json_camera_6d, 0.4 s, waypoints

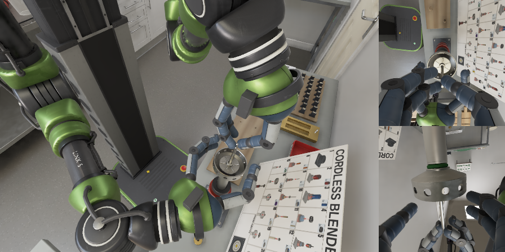R 81 59 357, 64 -60 47, -77 -51 39, 72, tips 0 -45 146, 12 44 147, -12 44 147. L 86 24 325, -1 61 80, 79 49 -37, 0, tips 0 7 144, 12 -14 146, -12 -6 146. Base. Camera 1434, 0 -61 -79
{"right": {"position": [0.081, 0.059, 0.357], "rotation": [-0.007, 0.615, 0.789, -0.766, -0.511, 0.391], "gripper": 0.072, "thumb": [0.000, -0.045, 0.146], "index": [0.012, 0.044, 0.147], "middle": [-0.012, 0.044, 0.147]}, "left": {"position": [0.086, 0.024, 0.325], "rotation": [0.616, -0.624, 0.480, 0.787, 0.493, -0.370], "gripper": 0.000, "thumb": [0.000, 0.007, 0.144], "index": [0.012, -0.014, 0.146], "middle": [-0.012, -0.006, 0.146]}, "base": [0.000, 0.000, 0.000]}

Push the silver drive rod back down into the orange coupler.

{"right": {"position": [0.013, 0.119, 0.303], "rotation": [-0.007, 0.615, 0.789, -0.766, -0.511, 0.391], "gripper": 0.072, "thumb": [0.000, -0.046, 0.146], "index": [0.012, 0.044, 0.147], "middle": [-0.012, 0.043, 0.146]}, "left": {"position": [0.086, 0.025, 0.325], "rotation": [0.616, -0.624, 0.480, 0.787, 0.493, -0.370], "gripper": 0.000, "thumb": [0.000, 0.005, 0.143], "index": [0.012, -0.014, 0.146], "middle": [-0.012, -0.002, 0.144]}, "base": [0.000, 0.000, 0.000]}
